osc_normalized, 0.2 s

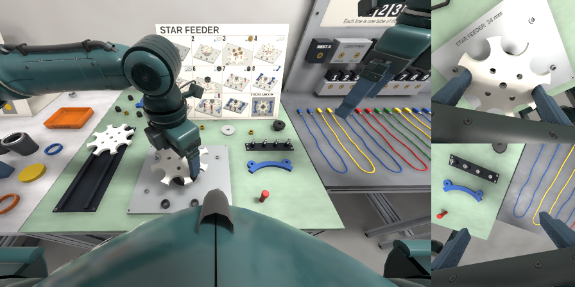R 372 -284 207, 2 1 -100, 57 -82 0, 110. L 321 84 83, 0 1 -100, -70 -72 0, 95. Base. Head 0 49. Camera 108 0 377, 66 0 -75, 0 -100 0

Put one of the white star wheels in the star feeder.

[0.000, 0.000, 0.000, 0.000, 0.000, 0.000, -1.00, 0.000, 0.000, -0.025, 0.000, 0.000, 0.000, -0.56, 0.000, 0.000, 0.000, 0.000, 0.000]
